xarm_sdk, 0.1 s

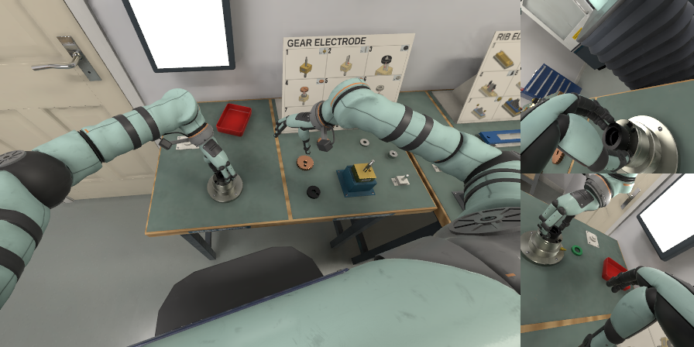R 416 -222 973, 0 0 -100, 82 57 0, 81, tips 13 -10 103, 20 89 104, 6 89 105. L 416 -16 902, -2 -2 -100, 81 59 -3, 40, tips 13 -13 104, 20 -66 105, 5 -66 105. Base. Head -17 56. Camera 91 -22 1427, 48 -16 -86, -30 -96 2
right.set_servo_cartesian([415.7, -221.9, 973.3, 179.8, 0.0, 124.8])
right.set_gripper_position(850)
right.move_thumb(12.7, -10.4, 103.3)
right.move_index(19.8, 88.9, 104.3)
right.move_middle(5.5, 89.4, 105.3)
left.set_servo_cartesian([416.2, -15.5, 901.6, -178.3, 0.1, 125.9])
left.set_gripper_position(423)
left.move_thumb(12.7, -13.1, 104.4)
left.move_index(19.8, -65.7, 105.3)
left.move_middle(5.4, -65.8, 105.3)
base.move(0.0, 0.0, 0.0)
head.move(-17.2, 56.0)

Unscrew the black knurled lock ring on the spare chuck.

right.set_servo_cartesian([415.5, -222.5, 973.2, 179.7, -0.1, 124.8])
right.move_thumb(12.6, -10.2, 103.3)
left.set_servo_cartesian([415.2, -16.9, 903.0, -178.2, -0.6, 96.9])
left.move_thumb(12.7, -12.9, 104.4)
left.move_middle(4.7, -66.3, 105.3)
base.move(0.0, -0.1, 0.0)
head.move(-17.1, 56.0)
